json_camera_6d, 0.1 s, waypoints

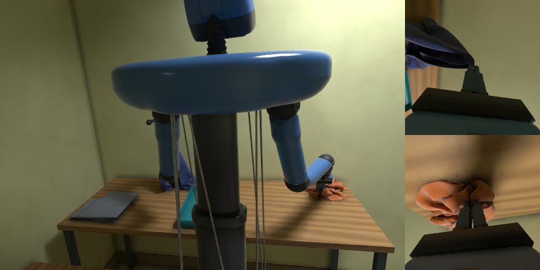R 658 303 1419, 14 76 63, -98 2 20, 9. L -206 -38 1530, 6 35 93, 4 -94 35, 1. Base. Camera 746, -7 -96 -25
{"right": {"position": [0.658, 0.303, 1.419], "rotation": [-0.142, 0.647, -0.749, -0.980, 0.017, 0.200], "gripper": 0.009}, "left": {"position": [-0.206, -0.038, 1.530], "rotation": [-0.997, -0.020, 0.072, 0.044, -0.936, 0.349], "gripper": 0.001}, "base": [0.000, 0.000, 0.000]}

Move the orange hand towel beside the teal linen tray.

{"right": {"position": [0.657, 0.289, 1.415], "rotation": [-0.147, 0.641, -0.754, -0.979, 0.015, 0.203], "gripper": 0.004}, "left": {"position": [-0.206, -0.038, 1.530], "rotation": [-0.998, -0.017, 0.067, 0.040, -0.936, 0.351], "gripper": 0.000}, "base": [0.001, 0.001, -0.001]}
